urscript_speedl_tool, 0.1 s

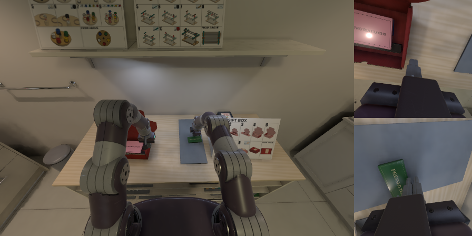R 141 760 601, -2 96 27, -10 -28 96, 6. L -183 679 442, 0 100 6, 100 0 -3, 0. Base. Camera 801, 0 69 72, 100 0 0

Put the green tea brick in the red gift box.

speedl(in_tool([0.029, -0.090, -0.044, 0.67, 0.00, 0.00]), a=5) # right
rq_move(131) # right
speedl(in_tool([0.000, 0.000, 0.000, 0.00, 0.00, 0.00]), a=5) # left
rq_move(254) # left
set_base([0.000, 0.000, 0.00])
